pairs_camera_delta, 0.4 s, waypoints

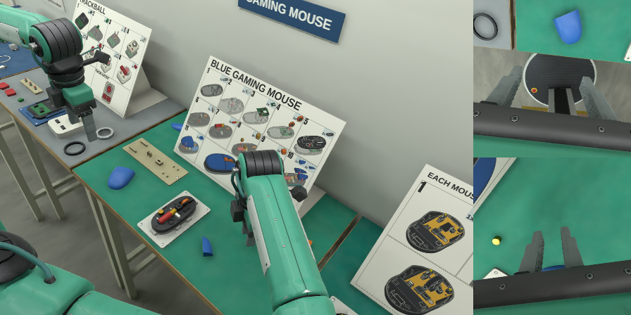R 27 176 756, -7 74 67, 24 66 -71, 23. L -360 -72 781, -7 74 67, 71 51 -49, 77. Camera 1478, 7 -74 -67

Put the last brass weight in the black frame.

R: position x=-23 y=-47 z=+57 rotation rx=-1.7 ry=+16.4 rz=+14.5 | L: position x=+0 y=+0 z=+0 rotation rx=+0.0 ry=+0.1 rz=+0.0
